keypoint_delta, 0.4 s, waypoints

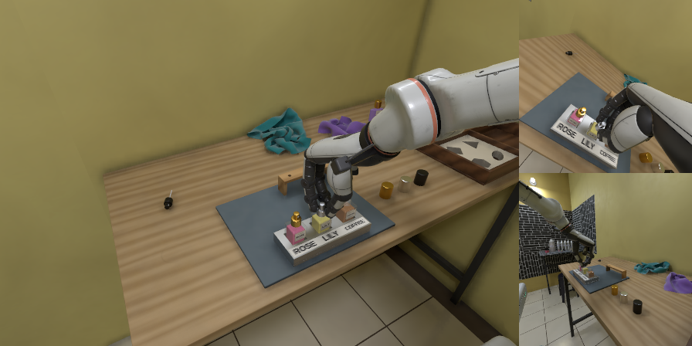R 122 421 472, 1 100 1, -47 -1 88, 0, tips 19 51 175, 36 82 179, 8 63 172, -14 61 79, -31 60 72. Camera 513, -2 58 82, 100 3 0

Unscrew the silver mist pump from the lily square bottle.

R501500500503500502495500496t514527490i492473488m500497498r499500500l501500500
